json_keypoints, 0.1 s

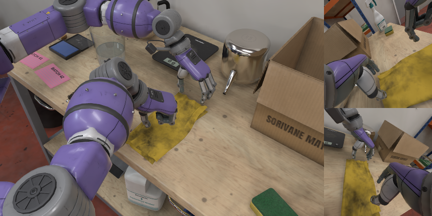R 546 78 990, -2 11 -99, 99 15 0, 27, tips 15 17 124, 15 74 125, 6 44 74, -10 40 66. L 657 217 954, 0 0 -100, -76 64 0, 60, tips 15 -9 125, 21 -85 126, 4 -84 125, -12 -85 122. Camera 515 -460 1572, 5 71 -70, 100 -8 -1
{"right": {"points": [548.5, 65.6, 1109.8, 523.2, 74.9, 990.5, 569.4, 81.7, 990.4], "thumb": [14.9, 17.0, 124.4], "index": [15.4, 73.8, 125.1], "middle": [5.8, 43.8, 74.0], "ring": [-10.3, 40.2, 65.8]}, "left": {"points": [656.9, 217.3, 1074.4, 626.6, 242.7, 954.2, 687.9, 190.9, 954.5], "thumb": [15.0, -9.1, 124.6], "index": [21.4, -84.7, 125.5], "middle": [3.9, -83.9, 125.1], "ring": [-12.3, -84.7, 121.5]}}

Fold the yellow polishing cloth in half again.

{"right": {"points": [559.0, 66.2, 1107.6, 534.3, 76.5, 988.6, 575.9, 87.0, 988.6], "thumb": [14.9, 21.0, 124.0], "index": [15.4, 71.8, 125.0], "middle": [5.8, 43.9, 74.0], "ring": [-9.3, 40.2, 65.8]}, "left": {"points": [650.3, 220.0, 1081.2, 616.9, 241.0, 961.0, 682.2, 194.2, 961.5], "thumb": [15.2, -9.0, 124.7], "index": [21.6, -84.2, 126.2], "middle": [3.2, -84.7, 125.9], "ring": [-12.3, -84.8, 121.6]}}
